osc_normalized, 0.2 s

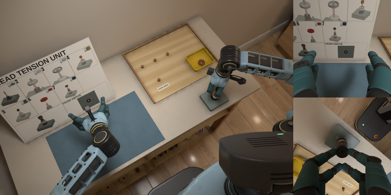R 388 -272 99, 0 0 -100, -62 79 0, 22, tips 18 -18 131, 19 19 131, -19 6 127, -19 -6 127. L 531 221 151, 82 1 -57, 0 -100 0, 112, tips 19 66 131, 19 -66 131, -19 -66 131, -19 66 131. Base. Camera 109 214 1062, 36 -21 -91, -50 -86 0

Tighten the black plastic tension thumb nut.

[0.009, -0.015, -0.001, -0.001, 0.001, -0.222, 0.88, 0.000, 0.000, 0.000, 0.000, 0.000, 0.000, 0.000, 0.000, 0.000, 0.000, 0.000, 0.000, 0.000, 0.000, 0.000, 0.000, 0.000, 0.000, -1.00, 0.000, 0.000, 0.000, 0.000, 0.000, 0.000, 0.000, 0.000, 0.000, 0.000, 0.000, 0.000, 0.000, 0.000, 0.000]
